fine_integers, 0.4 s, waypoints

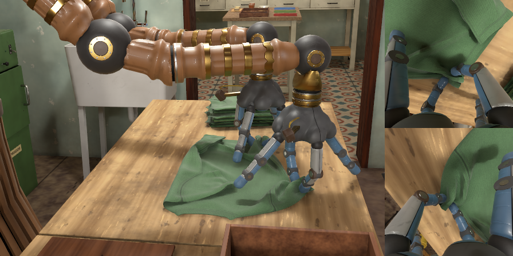R 794 -226 18, -4 -2 -100, -32 95 0, 13, tips 0 -22 177, 143 0 160, 1 11 178, -141 0 162. L 731 17 15, 0 0 -100, -86 51 0, 16, tips 0 20 174, 131 0 170, 0 -16 172, -130 0 169. Camera 611 -1205 500, -5 94 -34, 100 4 -3
79411,-22648,1798,5021,-30549,145,1294,0,-2151,17743,14285,-28,16047,53,1103,17770,-14119,-4,16188,73052,1725,1522,15524,-27305,7,1581,0,1982,17410,13111,-1,16968,-5,-1559,17196,-13044,45,16918

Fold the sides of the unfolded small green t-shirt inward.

79399,-22665,1605,5025,-30542,110,1543,0,-2274,17790,14487,-28,15858,38,1123,17812,-14355,-4,15931,73190,1660,1562,15525,-27308,12,2091,0,2127,17722,13658,-1,16557,-5,-2090,17711,-13261,-4,16785
